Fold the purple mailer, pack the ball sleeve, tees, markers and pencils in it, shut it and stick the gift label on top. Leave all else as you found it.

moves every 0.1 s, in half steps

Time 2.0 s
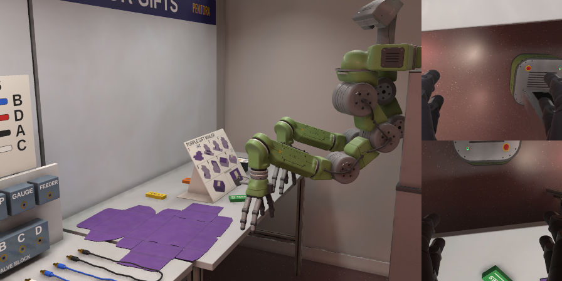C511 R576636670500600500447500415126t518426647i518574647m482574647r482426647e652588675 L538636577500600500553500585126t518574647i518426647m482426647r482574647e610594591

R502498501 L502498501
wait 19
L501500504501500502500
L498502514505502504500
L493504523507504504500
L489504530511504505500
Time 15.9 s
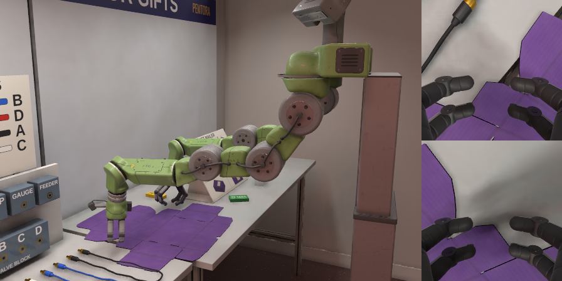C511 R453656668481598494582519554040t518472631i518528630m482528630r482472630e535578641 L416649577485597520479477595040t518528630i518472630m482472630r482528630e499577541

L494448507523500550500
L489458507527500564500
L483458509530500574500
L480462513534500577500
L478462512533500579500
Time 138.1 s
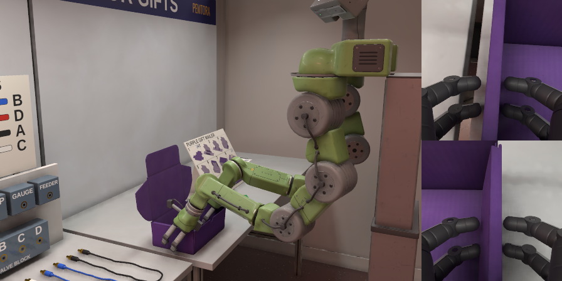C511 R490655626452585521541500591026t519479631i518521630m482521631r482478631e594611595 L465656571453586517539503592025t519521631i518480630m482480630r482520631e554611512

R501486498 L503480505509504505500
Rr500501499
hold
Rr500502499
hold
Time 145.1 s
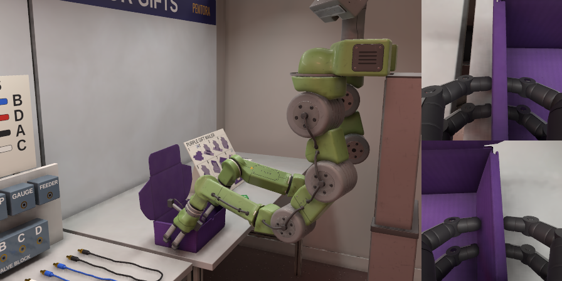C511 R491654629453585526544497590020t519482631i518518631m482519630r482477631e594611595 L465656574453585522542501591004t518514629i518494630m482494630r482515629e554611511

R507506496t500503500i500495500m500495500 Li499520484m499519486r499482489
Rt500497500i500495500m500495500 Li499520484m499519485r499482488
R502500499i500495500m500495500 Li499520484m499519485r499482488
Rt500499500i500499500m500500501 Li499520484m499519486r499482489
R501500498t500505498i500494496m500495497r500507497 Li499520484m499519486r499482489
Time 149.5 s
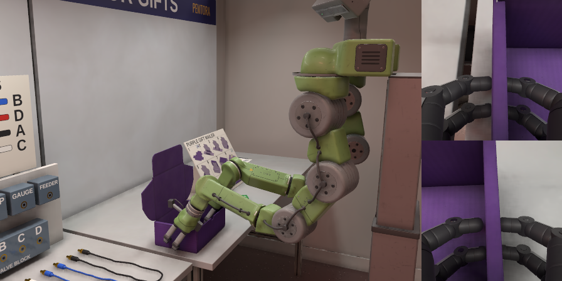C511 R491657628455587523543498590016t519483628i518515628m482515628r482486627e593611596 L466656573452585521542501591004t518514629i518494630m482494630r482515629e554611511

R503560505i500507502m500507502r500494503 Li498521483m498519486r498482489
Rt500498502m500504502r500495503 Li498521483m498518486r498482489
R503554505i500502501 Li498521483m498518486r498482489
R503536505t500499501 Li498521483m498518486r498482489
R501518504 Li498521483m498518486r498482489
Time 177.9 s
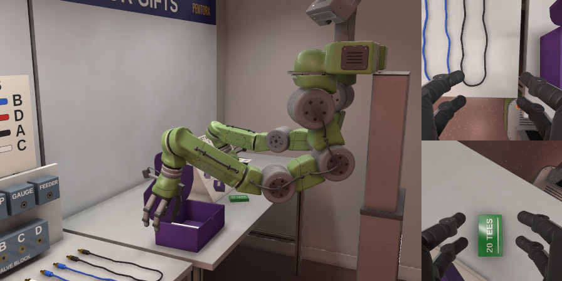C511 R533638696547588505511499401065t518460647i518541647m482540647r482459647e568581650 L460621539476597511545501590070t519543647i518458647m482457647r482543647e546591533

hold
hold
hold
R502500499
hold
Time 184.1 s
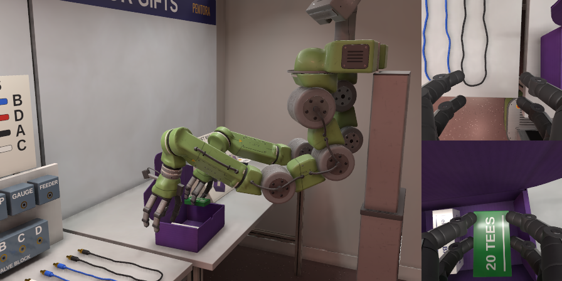C511 R482629615459589519544501590036t518474647i518526647m482529647r482470647e582587617 L460621539477597511545501590070t519543647i518458647m482457647r482543647e546591533

Rr500532489
R502500501r500532488
Rm500469489r500533488
Rm500468488r500534488
Rr500534487
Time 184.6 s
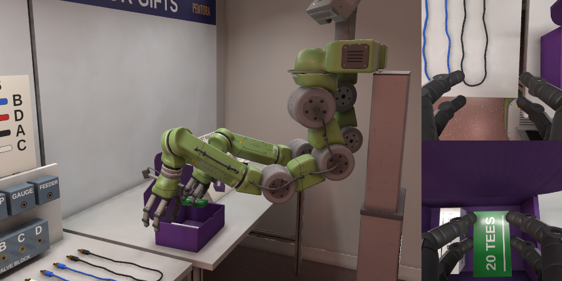C511 R480629614457588518539500592036t518474647i518526647m482529647r482470647e582588616 L460621539477597511545500590070t519543647i518458647m482457647r482543647e546591533

R501508502m500467488r500535487
R501534502
R503558503m500466487r500536486e506514502 Le498502499
R503572503
R503574503m500465487r500537486
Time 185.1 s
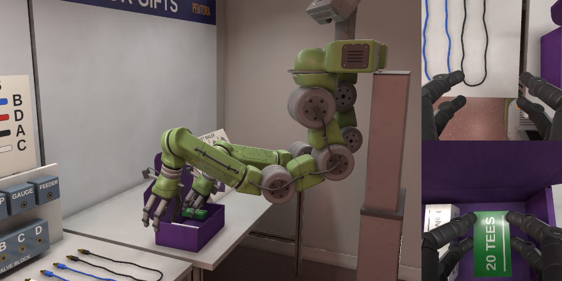C511 R480642614457589518540500592036t518474647i518526647m482529647r482470647e583591617 L460621539477597511545501590070t519543647i518458647m482457647r482543647e546591533

R501570502m500465486r500537485
R501560502r500538485
R502542501m500464486
R504524501t500495500i500506500m500468487r500534486
R504510501501500502500t500489500i500511500m500474490r500528489
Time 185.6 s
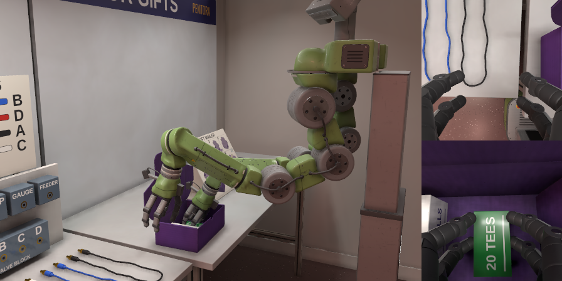C511 R480654614457588518540500592037t518473647i518526647m482529647r482470647e583595617 L460621539477597511545500590070t519543647i518458647m482457647r482543647e546591533

R504502501t500488500i500512500m500477491r500525490
R504500501500500500500t500492500m500479492r500524491
Rm500480492r500522491
Rm500481493r500520492
Rm500482494r500518493
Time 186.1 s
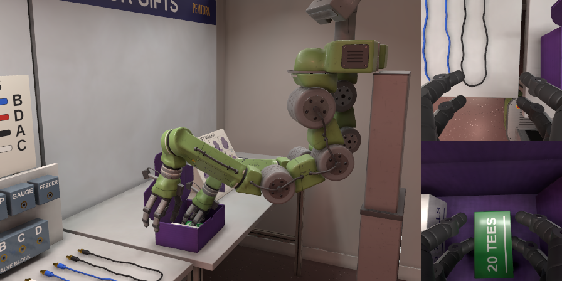C511 R480654614457588519540500592060t518462647i518538647m482531645r482471645e583595617 L460621539477597511545500590070t519543647i518458647m482457647r482543647e546591533

R502498501m500483495r500516495
Rm500484496r500514496
Rm500485497r500512497
Rm500487497r500511498
Rm500488498r500509498
Rm500489498r500508499
Rm500491499r500506499
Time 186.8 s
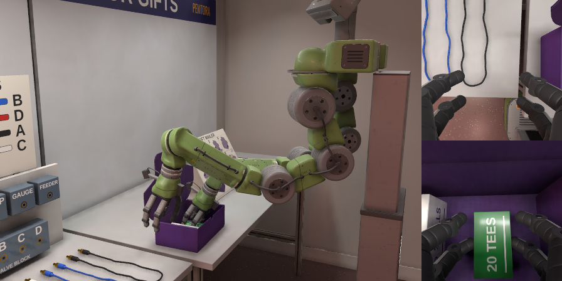C511 R480654614457588519540500592060t518462647i518538647m482531645r482470645e583595617 L460621539477597511545500590070t519543647i518458647m482457647r482543647e546591533

Rm500492499r500505500
Rm500494500r500504500
Rm500495500r500503500
Rm500497500r500502500
Rm500499500r500501500
Rm500501500r500499500
Rm500502500r500499500
Rm500503500r500498500
Rm500504500r500497500
Rm500504501r500496501
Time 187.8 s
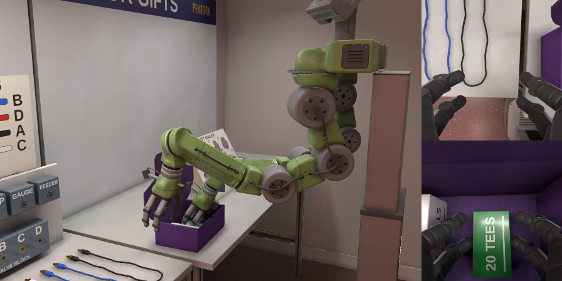C511 R480654614457588519540500592061t518462647i518538647m482534646r482466646e583595617 L460621539477597511545500590070t519543647i518458647m482457647r482543647e546591533

Rm500505501r500496501
Rr500496501
Rm500504500r500496500
Rm500504500r500496500
Rm500504500r500496500
R502488501
R502460501m500503500
R502430501m500501500r500500499
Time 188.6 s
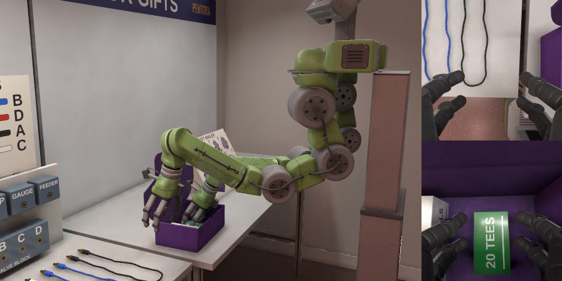C511 R480653614457588519540500592061t518462647i518538647m482540647r482460647e583594617 L460621539477597511545500590070t519543647i518458647m482457647r482543647e546591533

R502408501m500499500r500501500
R511404505502504501500t500497500i500503500m500501500r500499500
R531408515504514499500
R552418528508524500500t500498500m500501500
R569422541514532502500e533492501
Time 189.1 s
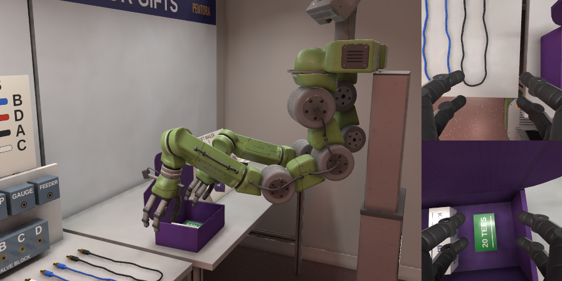C511 R484630617457588523545499589065t518459647i518540647m482541647r482460647e587588617 L460621539477597511545500590070t519543647i518458647m482457647r482543647e546591533

R578428554516538503500e533502501
R572428565518544503500e522504502
R557428575520544504500e504502501 Le498500499
R535428586521544506500e489492503
R515430592521542508500e474484503
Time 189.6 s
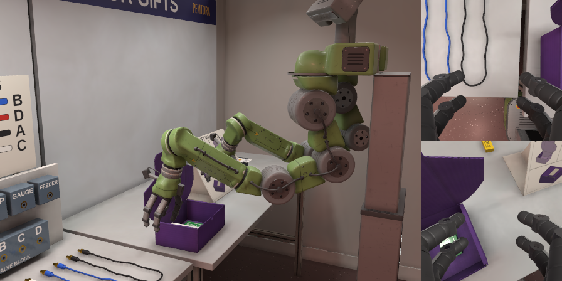C511 R501609636467579551576490564066t518459647i518541647m482541647r482459647e592589618 L460621539477597511545500590070t519543647i518458647m482457647r482543647e545591533

R494434598521540508500
R478440602520536510500
R466444601520530510500
R456446600519528512500
R448448599517526511500
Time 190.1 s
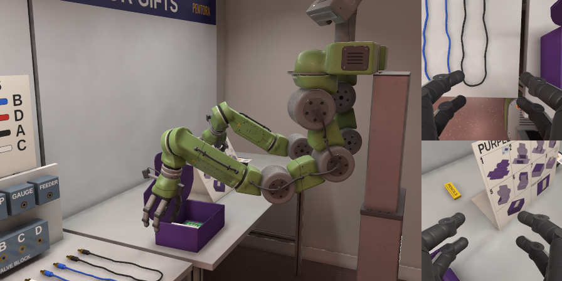C511 R494593663479567572593490536066t518459647i518541647m482541647r482459647e578583621 L460621539476597511545501590070t519543647i518458647m482457647r482543647e546591533

R442452598517522511500
R440454597517520511500
R436456596517518513500
R434456595517518513500
R435460591515516513500
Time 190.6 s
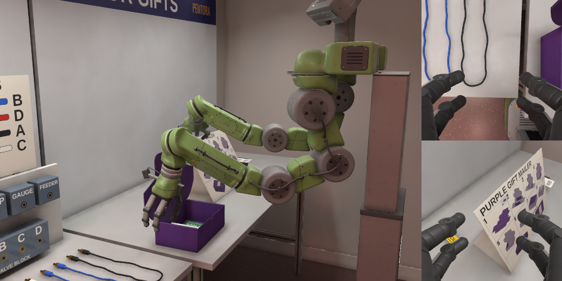C511 R477582688490554583599495516066t518459647i518541647m482541647r482459647e556574628 L460621539476597511545501590070t519543647i518458647m482457647r482543647e546591533

R440462582515514513500
R454470564512508510500
R478482533507502506500
hold
hold
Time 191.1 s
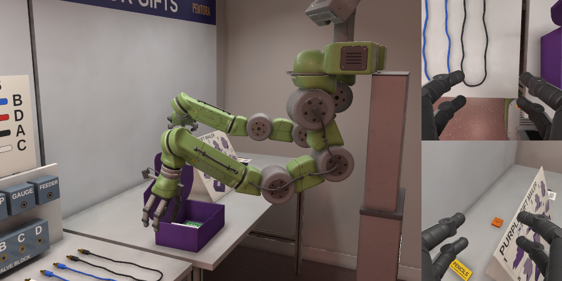C511 R467576701493547588600500508066t518459647i518541647m482541647r482459647e546566633 L460621539477597511545501590070t519543647i518458647m482457647r482543647e546591533

hold
hold
hold
R501494502e498490501 L502492501e500490500
R504480501e498478501 L502480501e500478500
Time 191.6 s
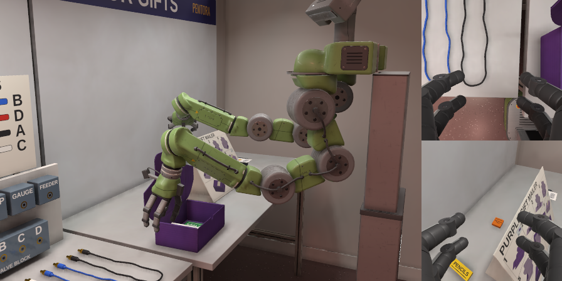C511 R467575701493547588600500508066t518459647i518541647m482541647r482459647e546566633 L460620539477597511545500589070t519543647i518458647m482457647r482543647e546590533

R506464500e498464501 L504466501e498466499
R506454500e498454501 L504454499e498456501
R504444501e496448501 L504442499e496450501
R502442501e493446502 L502442501e494450500
R502446501e496448501 L501446502e496450501
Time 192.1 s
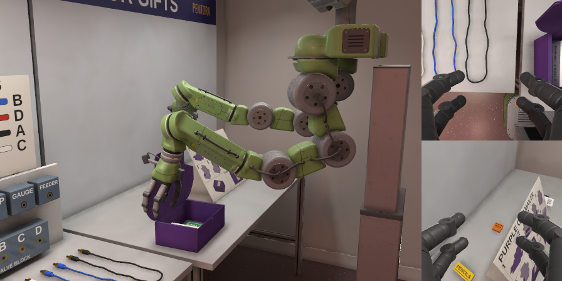C511 R467563701492547588600501508066t518459647i518541647m482541647r482459647e546554633 L460608539476597511544501590070t519543647i518458647m482457647r482543647e546579533

R502454501e496452501 L502452501e498452501
R504454501e498454501 L502454501e498454501
R504454499e498454501 L504454501e498456501
R504454499e498454501 L504454501e498456501
R504458501e498456501 L504456499e498458501
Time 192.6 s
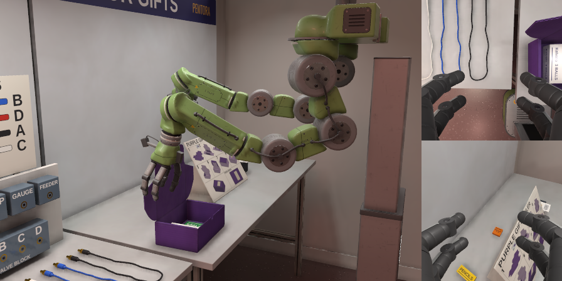C511 R467551701492547588600500508066t518459647i518541647m482541647r482459647e546542633 L460596539477597511545501590070t519543647i518458647m482457647r482543647e546566533

R504460501e498458501 L502460501e498460499
R504470501e498464501 L502470501e500466500
Re498478501 Le500480500
hold
hold
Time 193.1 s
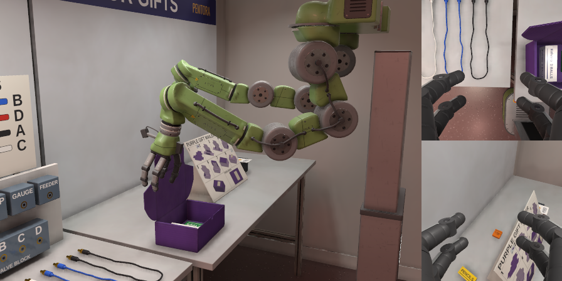C511 R467545701493547588600500508066t518459647i518541647m482541647r482459647e546535633 L460590539477597511545500589070t519543647i518458647m482457647r482543647e546560533

hold
L504496501
hold
B500498504
B501494512
B501489522
